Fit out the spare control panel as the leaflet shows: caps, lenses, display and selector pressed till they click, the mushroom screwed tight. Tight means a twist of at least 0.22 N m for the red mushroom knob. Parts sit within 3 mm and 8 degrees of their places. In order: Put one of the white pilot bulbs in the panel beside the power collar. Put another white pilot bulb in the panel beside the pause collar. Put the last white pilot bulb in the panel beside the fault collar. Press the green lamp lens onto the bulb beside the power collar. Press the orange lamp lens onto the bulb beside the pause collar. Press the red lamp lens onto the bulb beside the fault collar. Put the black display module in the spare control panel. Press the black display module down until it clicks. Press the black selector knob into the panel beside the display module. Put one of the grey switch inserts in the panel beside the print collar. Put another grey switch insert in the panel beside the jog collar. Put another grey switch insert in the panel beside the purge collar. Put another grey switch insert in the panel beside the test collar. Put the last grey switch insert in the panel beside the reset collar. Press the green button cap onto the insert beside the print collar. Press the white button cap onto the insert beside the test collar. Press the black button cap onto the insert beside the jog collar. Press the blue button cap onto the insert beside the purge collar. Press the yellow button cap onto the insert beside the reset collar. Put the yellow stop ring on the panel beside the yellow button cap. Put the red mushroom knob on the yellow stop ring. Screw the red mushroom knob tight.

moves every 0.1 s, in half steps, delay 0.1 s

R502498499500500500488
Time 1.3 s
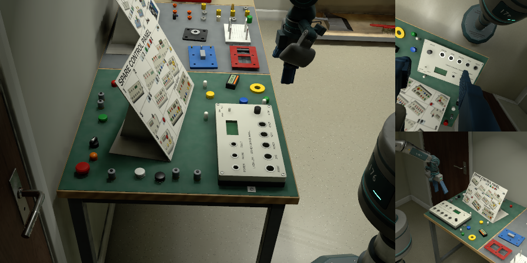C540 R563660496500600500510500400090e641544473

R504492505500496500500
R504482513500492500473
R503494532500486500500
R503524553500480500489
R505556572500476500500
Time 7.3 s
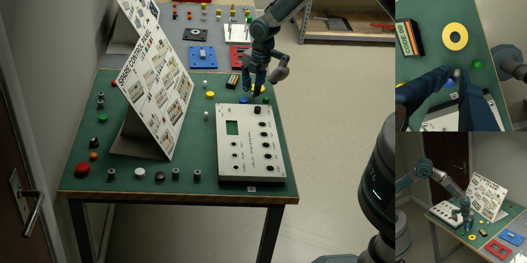C540 R557721567500600500577500436023e604585523

R502514499
R500504500
R500498500
hold
R502498499500500500477
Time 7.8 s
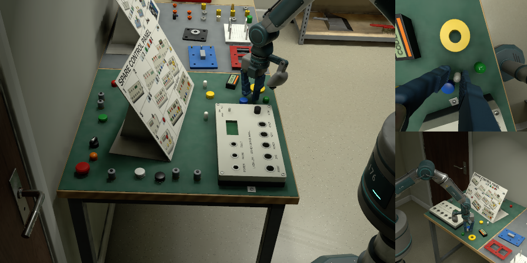C540 R557725567500600500577500436023e603588524

hold
hold
R501496498
hold
hold
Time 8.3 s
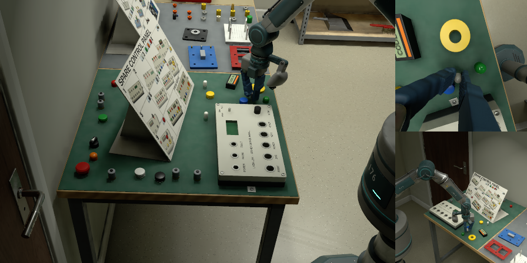C540 R557725567500600500576500436012e603588525

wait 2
R502484499
R501466498
R502436491
R499418477500502500500
R492420446500504500500
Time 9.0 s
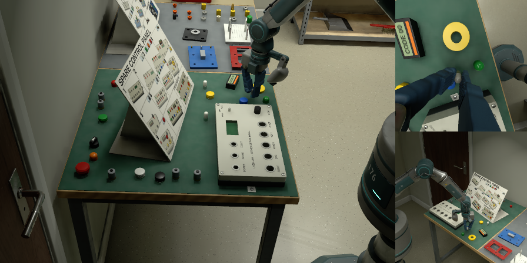C540 R557720567500600500577500436012e604584523

R483438415499506498500
R479460394499506498500
R477472388500506500500
R479484387498506501500
R478490385498504501500
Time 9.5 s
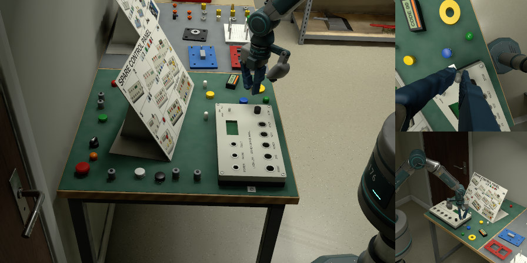C540 R552705544500600501573501432012e605570505

R478500385498504501500
R476504386498506501500
R476510386498506501500
R476510386498506501500
R478510385
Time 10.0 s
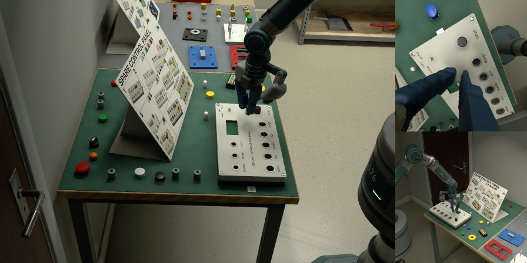C540 R545707516500600500570500428012e601568491

R476506386498504501500
R478504385498506501500
R478500384500506500500
R480498385500506500500
R479498387498504501500
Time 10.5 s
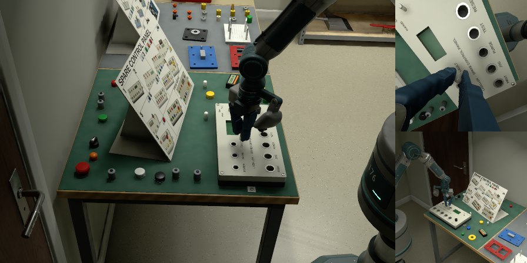C540 R539708490500600501567500425012e597568478

R484502407498504501500
R488506431
R495512462498502501500
R497514484
hold
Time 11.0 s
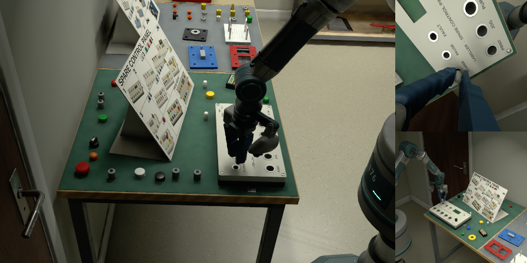C540 R535710469501600501564500423012e593571467

hold
R502498501
hold
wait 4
R502498501
hold
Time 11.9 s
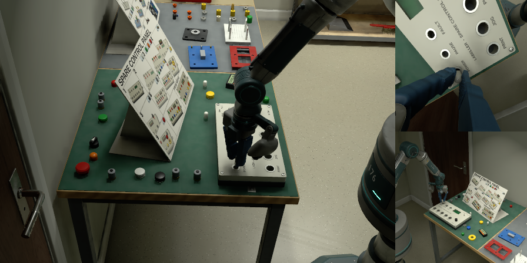C540 R535711469500600500564500423012e593571467

hold
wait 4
R502500499
R502504499
R500508500
R500510500
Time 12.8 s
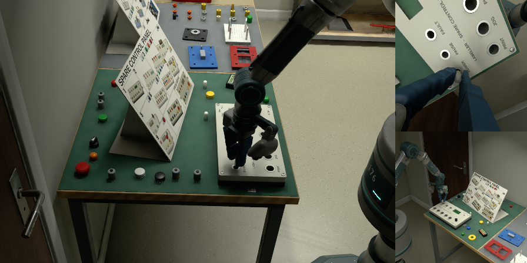C540 R535712469500600500564500423012e592572467

R502510499
R502510499
R502510499
R502510499
R502510501
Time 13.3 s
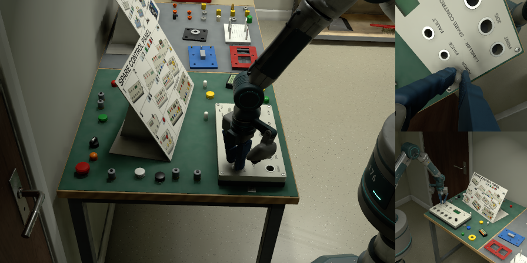C540 R535716469500600500564500423012e591574467

hold
hold
R504498499
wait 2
R504498499500500500514
R504498499500500500511
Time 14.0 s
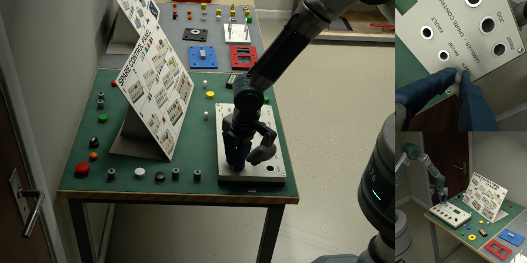C540 R535717470500600500564500423014e590574468

hold
hold
hold
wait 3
R501490498
R503482497
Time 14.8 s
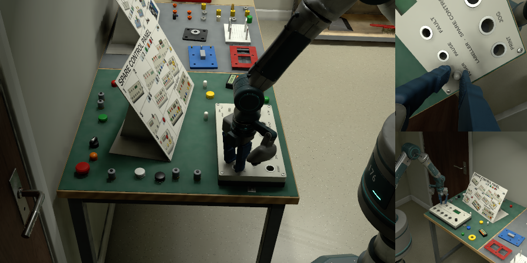C540 R535717469500600500564500423023e590574467

R505476496
R505474503
R497462524500502500500
R490456551500506500500
R485468582500510500500
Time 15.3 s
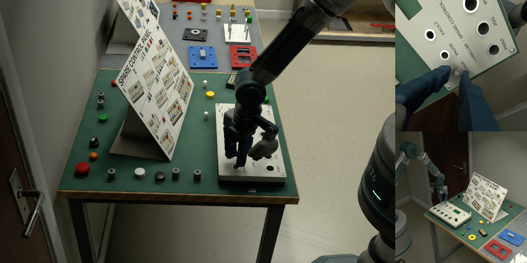C540 R534710472500600500564500423023e594570470

R482488601500510500500
R481500612500510500500
R480502613500510500500
R481504612502510499500
R479504611502508501500
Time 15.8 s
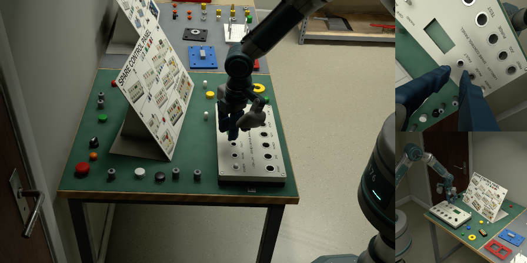C540 R530708498500600499556499417023e593574484

R481506610502508501500
R481504610502510501500
R481504610502510499500
R478504609502510501500
R478504609501510502500
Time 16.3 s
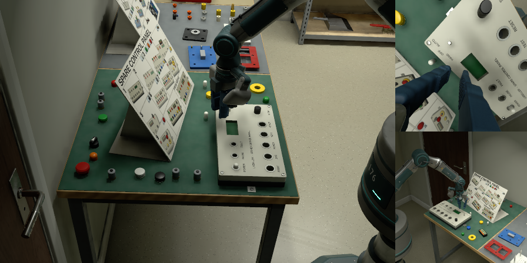C540 R524710526500600499550499413023e590583499

R480504608501510502500
R481504610502508499500
R481506610502508499500
R481506610502510501500
R481504610502510501500
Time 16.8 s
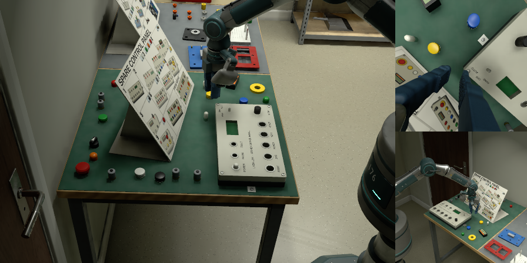C540 R520711552501600499544499410023e588594511

R480506608502510501500
R479508604502508501500
R483512589502508501500
R488514564502506501500
R495516533
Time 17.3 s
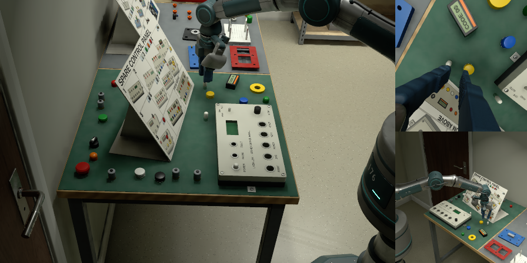C540 R515714578501600499536499407023e587617524

R500514513501502502500
hold
hold
hold
hold
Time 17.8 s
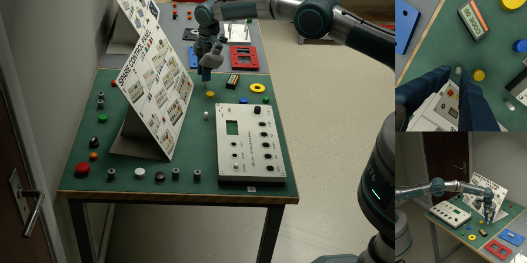C540 R514717583500600499534500406023e586626527

hold
R505496494
hold
R505496494
hold
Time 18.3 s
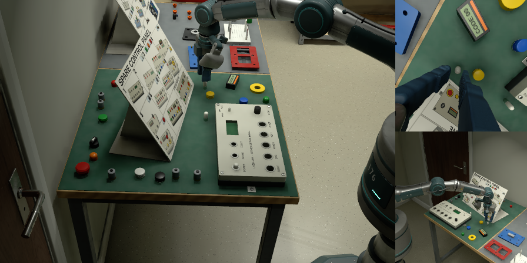C540 R514717583500600500534500406023e586625527

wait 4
R506502498
R508508498
R508520498
R506530498
R504532499
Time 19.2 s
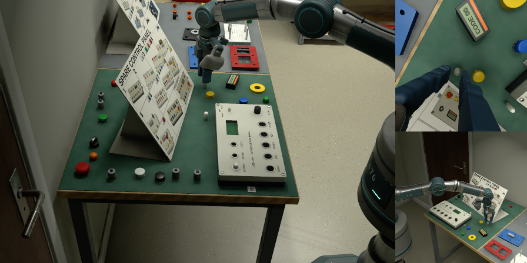C540 R514719583500600500534500406023e586625527

R504524499
R502512499
R502504499
R502498499
hold
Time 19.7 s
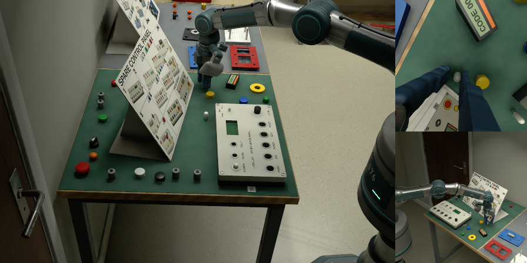C540 R514725583500600500534500406023e586630527

hold
R503496497502500499477
hold
hold
hold
hold
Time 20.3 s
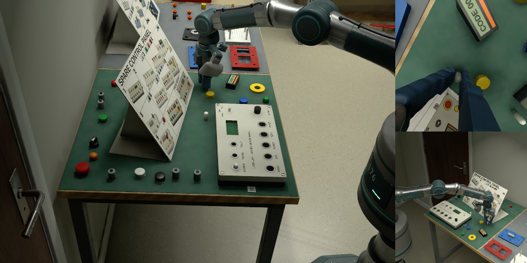C540 R514725583500600500534500406012e586631527

hold
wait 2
R505482496
R505466494
R508444477501498502500
R509436453500494500500
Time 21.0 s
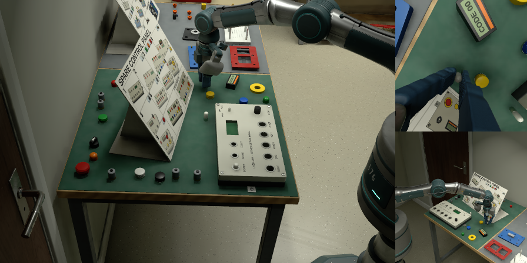C540 R514722583500600500534500406012e586624526

R512440421500490500500
R516458399499490498500
R520472385498490501500
R520474385498490499500
R522476387498490499500
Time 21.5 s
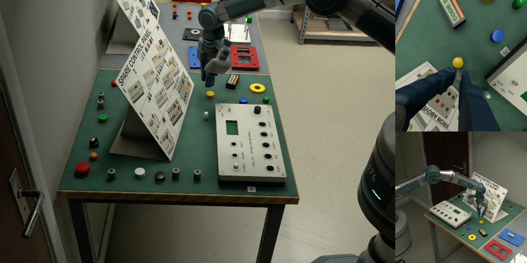C540 R517711561499600501542501409012e588597514

R522478387499490498500
R526480386500490500500
R528480385498490501500
R529484387498490499500
R529488389498490499500
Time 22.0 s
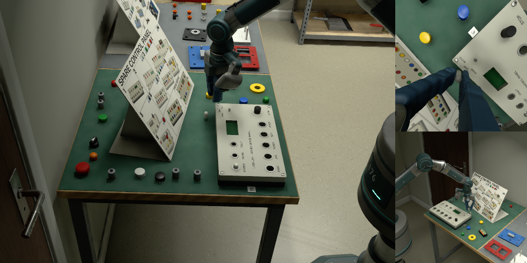C540 R523706533499600501550501413012e591581499

R531494386499488498500
R531496386500488500500
R531500386500490500500
R531502386498490501500
R529506387498490499500
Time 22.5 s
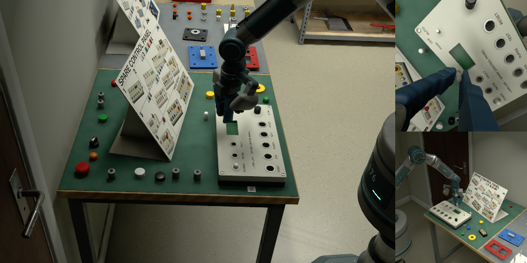C540 R529706508500600501557501418012e594574487

R528508391498490499500
R523512410498492499500
R519514432498494501500
R511516461498496501500
R506514484
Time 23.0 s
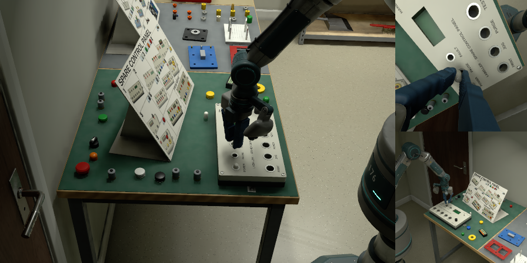C540 R535709482500600500563500422012e594570474

R501508498
R502502499
hold
hold
hold
hold
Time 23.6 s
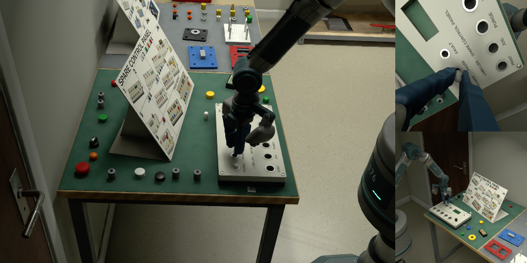C540 R535711481500600500563500423012e593571474

R501498502
hold
hold
R502498499
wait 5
R502500499
R502504499
R502508499
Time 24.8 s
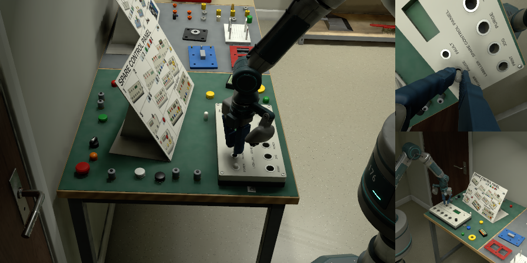C540 R535712482500600500563500423012e593572474

R502508499
R502508499
R502508499
R502510499
R502510499
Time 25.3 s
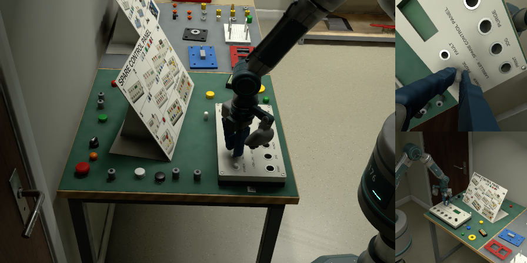C540 R534714482500600500563500423012e591573475

R502510499
hold
R502500499
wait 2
R502498499500498500515
R502498499500498500511
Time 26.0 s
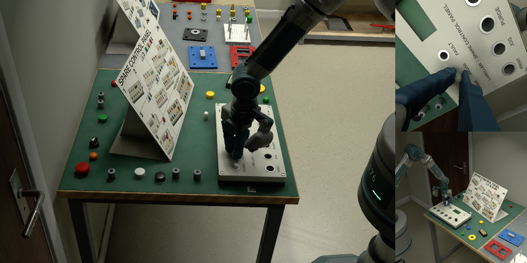C540 R534717482500600500564500423012e590575475

hold
hold
hold
hold
R503490497
R505482494
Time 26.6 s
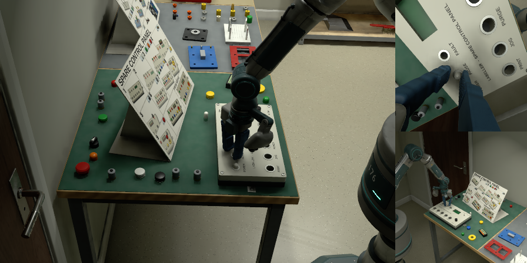C540 R534717482500600500564500423023e590575475

R505476494
R502474501500502500500
R494464523500506500500
R483456547500512500500
R472470575500516500500
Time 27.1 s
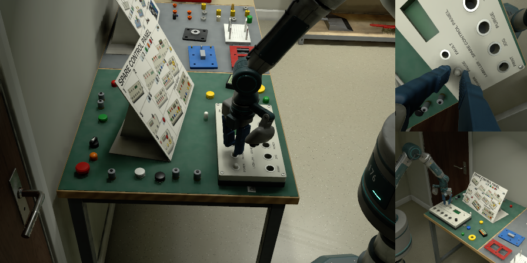C540 R534710484500600500562500422023e594571476

R466494594502518499500
R461510606502518499500
R459512606501518502500
R461512606501518502500
R461512606502516501500
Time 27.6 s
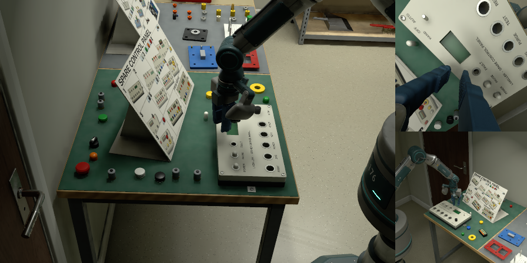C540 R525709506500600500551500414023e590577487

R461512606502516499500
R462514601502518499500
R468516583502516501500
R478520559502510501500
R490518530501506502500
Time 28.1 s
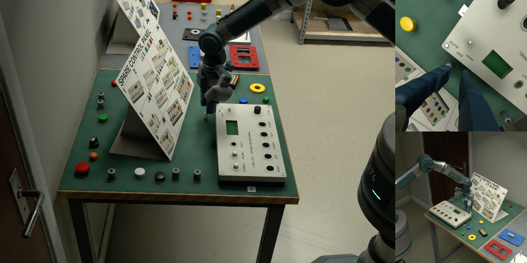C540 R515714533501600500536499407023e584593502

R497516509501504502500
R502508499
hold
hold
hold
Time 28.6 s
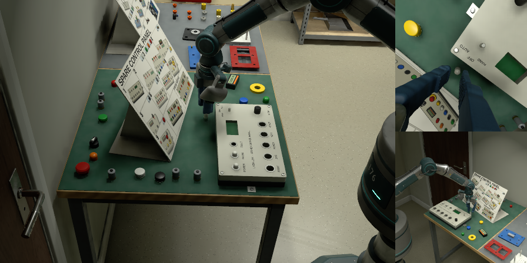C540 R514717536500600500534500406023e584595503

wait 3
R501500498
R503508497
R503522497
R504532499
R502532499
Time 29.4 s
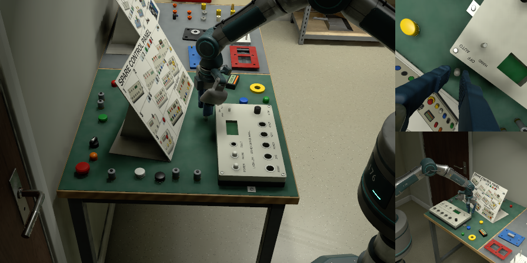C540 R514721536500600500534500406023e583598504

R502524501
R501512502
hold
R502500499
hold
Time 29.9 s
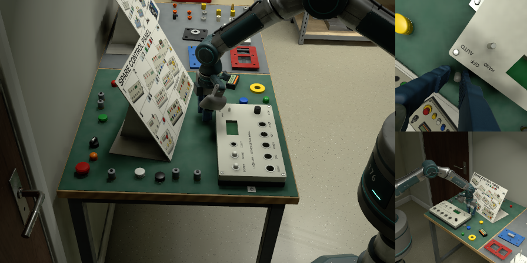C540 R514725536500600500534500406023e582600505

R501498498500500500477
R501496498
hold
hold
hold
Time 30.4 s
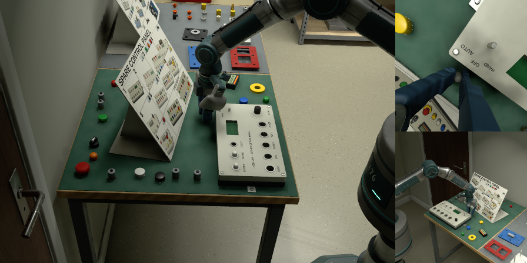C540 R514725536500600500534500406012e581600504

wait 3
R504484499
R504466499
R503438497
R505420490
R518424463
